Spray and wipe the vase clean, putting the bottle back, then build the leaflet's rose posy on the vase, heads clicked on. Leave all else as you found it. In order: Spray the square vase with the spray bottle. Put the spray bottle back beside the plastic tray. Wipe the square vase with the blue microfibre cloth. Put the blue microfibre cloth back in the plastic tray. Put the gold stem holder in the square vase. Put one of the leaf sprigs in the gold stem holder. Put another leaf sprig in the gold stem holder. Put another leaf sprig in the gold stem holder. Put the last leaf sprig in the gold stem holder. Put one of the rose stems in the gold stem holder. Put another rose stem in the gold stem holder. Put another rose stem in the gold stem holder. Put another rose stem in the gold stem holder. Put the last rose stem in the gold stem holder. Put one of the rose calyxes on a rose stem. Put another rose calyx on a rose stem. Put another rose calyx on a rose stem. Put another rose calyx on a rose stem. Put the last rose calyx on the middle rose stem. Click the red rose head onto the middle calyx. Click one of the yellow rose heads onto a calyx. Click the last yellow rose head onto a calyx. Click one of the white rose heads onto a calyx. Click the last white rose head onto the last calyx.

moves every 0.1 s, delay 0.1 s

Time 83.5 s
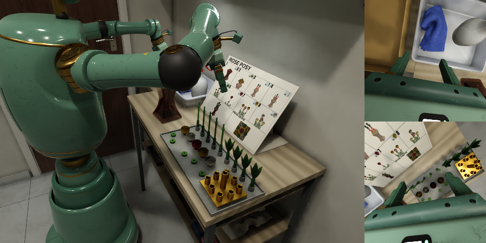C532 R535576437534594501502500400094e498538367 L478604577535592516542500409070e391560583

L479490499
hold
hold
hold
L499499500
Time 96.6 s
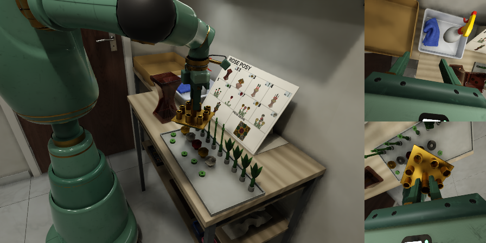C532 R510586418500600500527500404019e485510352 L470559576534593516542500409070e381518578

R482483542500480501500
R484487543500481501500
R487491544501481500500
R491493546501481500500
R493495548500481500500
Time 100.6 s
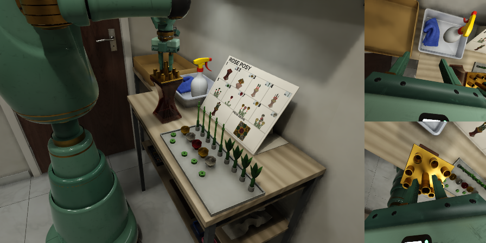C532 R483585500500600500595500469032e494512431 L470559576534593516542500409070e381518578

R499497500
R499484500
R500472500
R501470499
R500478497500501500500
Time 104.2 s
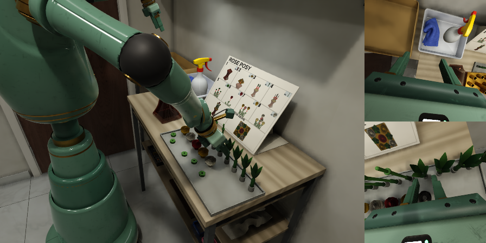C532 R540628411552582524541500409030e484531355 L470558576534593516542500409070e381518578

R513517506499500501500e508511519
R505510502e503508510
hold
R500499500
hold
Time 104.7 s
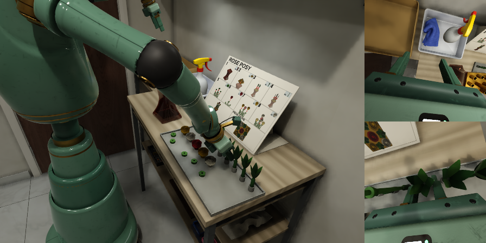C532 R545635414550584523541500409030e488535364 L470559576534593516542500409070e381518578

R500499500500500500470
R500499500
hold
hold
R500492500
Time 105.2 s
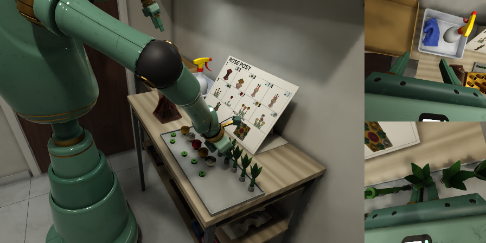C532 R545635414550584523541500409011e488535364 L470559576534593516542500409070e381518578

R500478500
R500462501
R500452503
R500446507
R499445512500499500500e495473485
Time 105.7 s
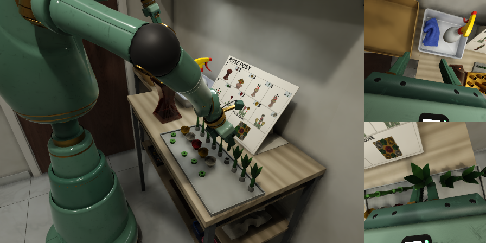C532 R545618415550583523541500409011e487526358 L470559576534593516542500409070e381518578

R497447520500498500500e498477492
R495452528500497500500e502482500
R492457537500497500500
R489465543500497500500
R486473549500497500500
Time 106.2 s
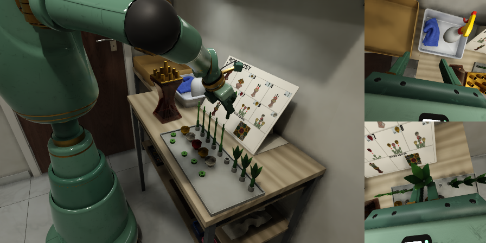C532 R542593429550583525545500411011e487516355 L470559576534593516542500409070e381518578

R484480552500497500500
R480486553500497500500e518496535
R477489552500497499500e517494538
R473489550500497499500
R469488547500496500500
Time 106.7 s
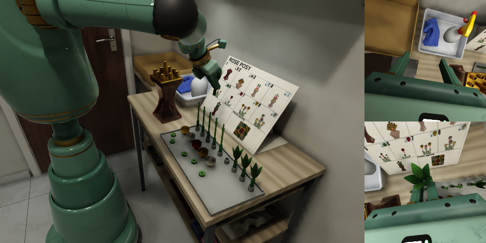C532 R532584456549583528550500413011e495513371 L470559576534593516542500409070e381518578

R465488544500496500500
R463488543500497500500
R462488543500497499500e506493545
R462488543500497499500e504490546
R463490544500497500500
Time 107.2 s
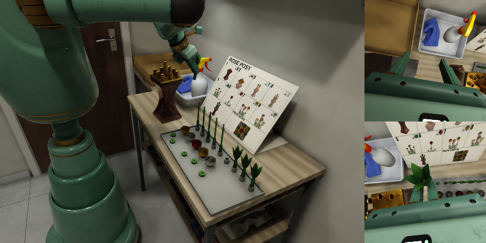C532 R513578479548583530555499416011e500511393 L470559576534593516542500409070e381518578

R465491545500497500500
R467491544501497500500
R469494542
R476498534500498500500
R485503521
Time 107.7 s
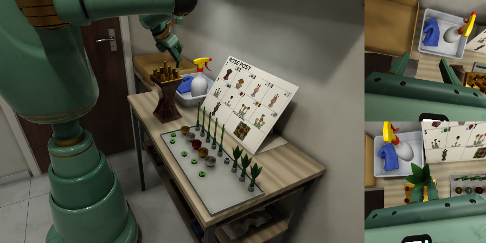C532 R496574502546583532558499419011e498508418 L470559576534593516542500409070e381518578

R494504508
R499503501
R500501499
hold
hold
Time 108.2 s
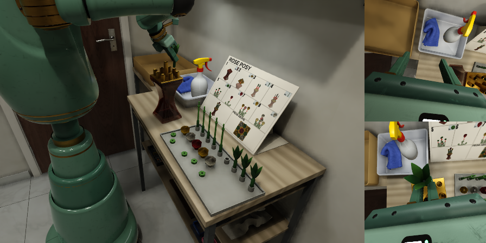C532 R493576506546583533559499419011e496509425 L470559576534593516542500409070e381518578

R499503501
R499507501
R500509500
R500508500
R500505500
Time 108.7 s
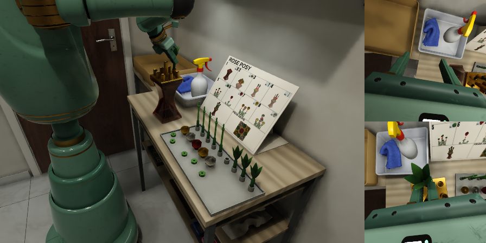C532 R493579506546583532559499419011e496511425 L470559576534593516542500409070e381518578

hold
hold
hold
R499509499
R499517499
R499513500e499505502
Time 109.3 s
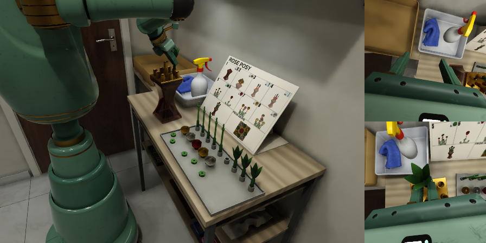C532 R493581506546583533559499419011e496513425 L470559576534593516542500409070e381518578

R500507499500500500514
R500505499499500501510
hold
hold
R497497499
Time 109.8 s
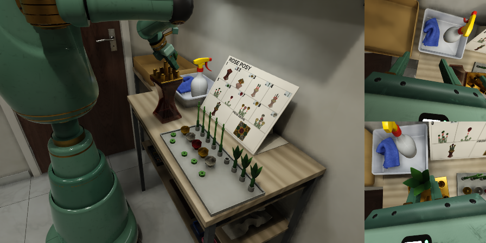C532 R493585506546582533559499419021e496515426 L470559576534593516542500409070e381518578

R491485495
R485473490
R484469488
R487474486
R495485480
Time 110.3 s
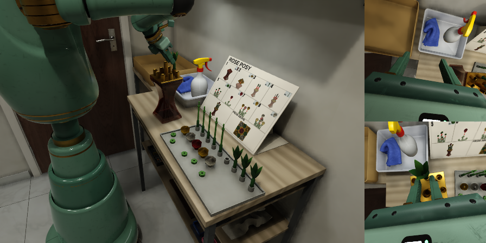C532 R488576503546582533559499419021e496508424 L470559576534593516542500409070e381518578

R503495471
R512504459500501500500
R517511451500502499500
R520515449501503499500
R522517450501504498509
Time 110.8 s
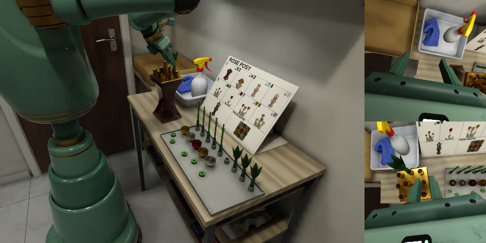C532 R491575485547582533558499418021e500507408 L470559576534593516542500409070e381518578

R524519450501506498500e498511447
R525521452501507497500
R525523454501507497500
R526525455501507497500
R527526456502507497500
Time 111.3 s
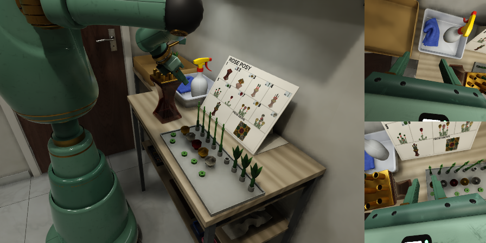C532 R504585460553579530550499413030e498514381 L470559576534593516542500409070e381518578

R527528458502507497500e486511466
R527529458501507497500e487508473
R527529458501507496500e487508475
R526529458502507496500e485512475
R525529457501507497500e484514477
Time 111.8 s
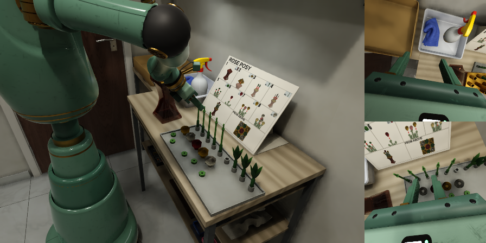C532 R519600438561575525538499408030e491520363 L470559576534593516542500409070e381518578

R524528456501507497500e486511481
R524527456501506497500e489507486
R524527456501505497500e491506489
R523526456501505498500e493505492
R520525459
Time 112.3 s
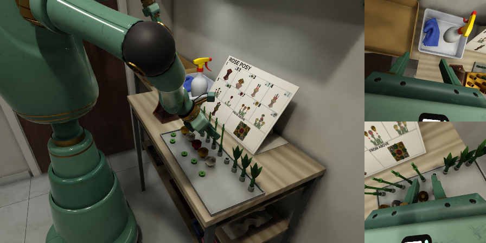C532 R532616415567572519527500404030e484525354 L470559576534593516542500409070e381518578

R518521466500501499500
R514516480
R510512493
R506506499
R502501500
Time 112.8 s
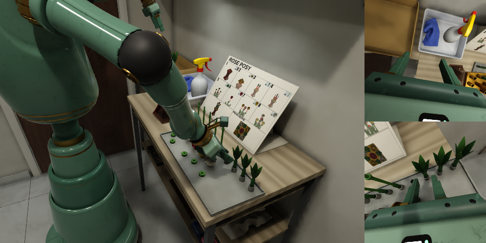C532 R541626401569571517525500403030e483529354 L470559576534593516542500409070e381518578

hold
hold
R509509503
R518518505
R519520506
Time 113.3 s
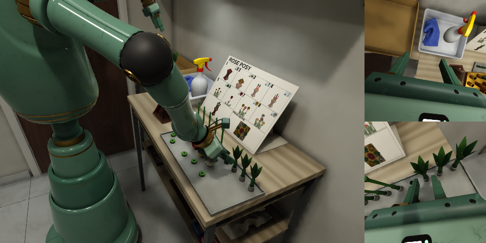C532 R543628401569571517525499403030e484530355 L470559576534593516542500409070e381518578

R514515504 L500500500
R507508502
hold
hold
R500500500500500500470
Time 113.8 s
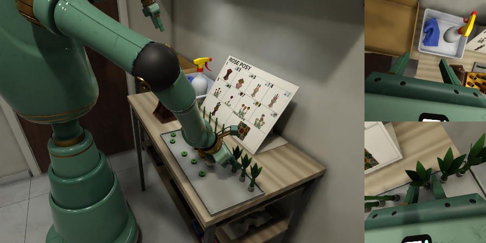C532 R550635403569571517525499403030e487536362 L470559576534593516542500409070e381518578

hold
hold
hold
R499497499
R499486499e501488495
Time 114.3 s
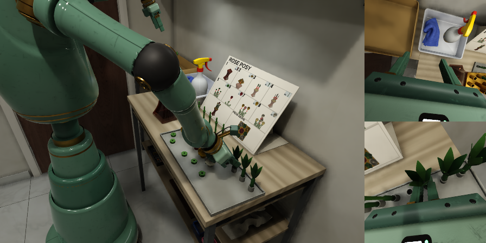C532 R550635403569571517525500403011e487536362 L470559576534593516542500409070e381518578

R499473501e501479490
R497461505500499500500e496475482
R493456511500496500500e491477477
R489453519500494500500
R484455526500493500500
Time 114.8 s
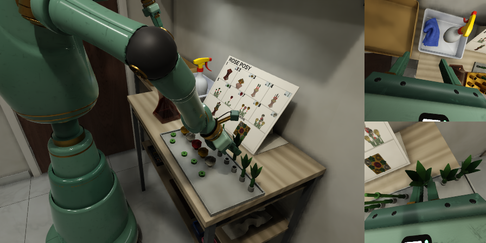C532 R548620405568571519527499404011e485526355 L470559576534593516542500409070e381518578

R482456531500492500500
R480459533500491500500
R479460536500490500500
R478463537500490500500e502488501
R478466539500490500500
